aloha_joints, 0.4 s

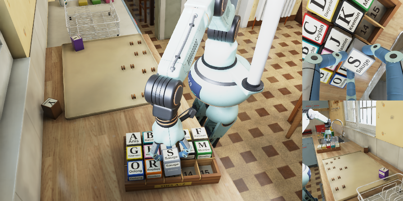R joints -48 44 69 3 68 -33, 394 466 124, -11 2 -99, 18 98 0, 40, tips 0 -20 142, 30 11 145, -30 12 145. Torso joints 322. Base. Camera 575 886 764, -20 -70 -68, -96 27 0
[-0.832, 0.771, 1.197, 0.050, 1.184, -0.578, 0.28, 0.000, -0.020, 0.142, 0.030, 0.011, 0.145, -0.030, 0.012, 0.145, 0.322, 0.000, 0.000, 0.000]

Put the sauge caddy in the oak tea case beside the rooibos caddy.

[-0.822, 0.765, 1.223, 0.051, 1.164, -0.589, 0.18, 0.000, -0.011, 0.138, -0.009, 0.001, 0.124, 0.010, 0.001, 0.124, 0.322, 0.000, 0.000, 0.000]
